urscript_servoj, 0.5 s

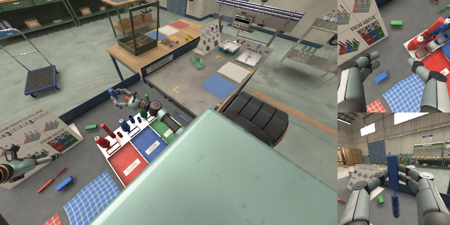R joints -1 4 98 103 -29 -5, 613 -141 324, 85 49 19, 50 -87 1, 17, tips 0 -18 145, 12 15 146, -12 16 146. L joints 17 19 105 37 -93 65, 574 255 250, 43 -30 -85, -58 -82 0, 61, tips 0 40 145, 12 -38 146, -12 -39 146. Torso joints 879. Base. Head -45 56. Camera 101 -49 788, 39 -40 -83, -71 -71 0
servoj([-0.0096, 0.0628, 1.7127, 1.7918, -0.5123, -0.0847]) # right
rq_move(222) # right
set_thumb([0.000, -0.018, 0.145]) # right
set_index([0.012, 0.015, 0.146]) # right
set_middle([-0.012, 0.016, 0.146]) # right
servoj([0.3015, 0.3342, 1.8362, 0.6377, -1.6204, 1.1354]) # left
rq_move(131) # left
set_thumb([0.000, 0.040, 0.145]) # left
set_index([0.012, -0.038, 0.146]) # left
set_middle([-0.012, -0.039, 0.146]) # left
set_torso([0.879])
set_base([0.000, 0.000, 0.0000])
set_head([-0.7861, 0.9790])

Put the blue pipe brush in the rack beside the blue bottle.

servoj([-0.0076, 0.0627, 1.7083, 1.8107, -0.5128, -0.0999]) # right
rq_move(251) # right
set_thumb([0.000, -0.003, 0.139]) # right
set_index([0.012, 0.002, 0.141]) # right
set_middle([-0.012, 0.004, 0.142]) # right
servoj([0.3012, 0.3346, 1.8365, 0.6388, -1.6192, 1.1355]) # left
rq_move(130) # left
set_index([0.012, -0.039, 0.146]) # left
set_base([-0.007, 0.004, -0.0499])
